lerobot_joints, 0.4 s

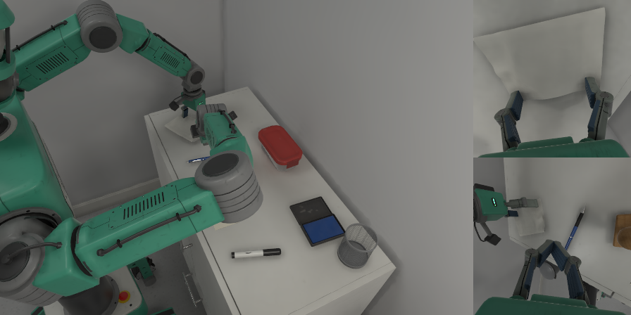R joints 107 19 64 96 -70 -35 82, 531 25 928, 14 54 -83, -21 -80 -56, 0. L joints 119 -14 -5 78 17 -42 14, 596 207 828, 0 0 -100, -29 96 0, 99. Torso joints 282. Base. Camera 161 -704 1709, 38 56 -73, 83 -56 1
{"right_j1.pos": 107.0, "right_j2.pos": 18.9, "right_j3.pos": 64.3, "right_j4.pos": 96.0, "right_j5.pos": -70.5, "right_j6.pos": -35.3, "right_j7.pos": 82.0, "right_grip.pos": 0, "left_j1.pos": 119.0, "left_j2.pos": -13.7, "left_j3.pos": -4.9, "left_j4.pos": 77.9, "left_j5.pos": 16.7, "left_j6.pos": -42.0, "left_j7.pos": 13.8, "left_grip.pos": 85, "t1.pos": 281.7, "forward.pos": 0.0, "left.pos": 0.0, "turn_left.pos": 0.0}

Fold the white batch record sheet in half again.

{"right_j1.pos": 107.0, "right_j2.pos": 18.9, "right_j3.pos": 64.3, "right_j4.pos": 96.0, "right_j5.pos": -70.5, "right_j6.pos": -35.3, "right_j7.pos": 82.0, "right_grip.pos": 0, "left_j1.pos": 119.1, "left_j2.pos": -13.8, "left_j3.pos": -4.9, "left_j4.pos": 77.8, "left_j5.pos": 16.7, "left_j6.pos": -42.1, "left_j7.pos": 13.9, "left_grip.pos": 74, "t1.pos": 281.6, "forward.pos": -0.1, "left.pos": 0.1, "turn_left.pos": 0.0}
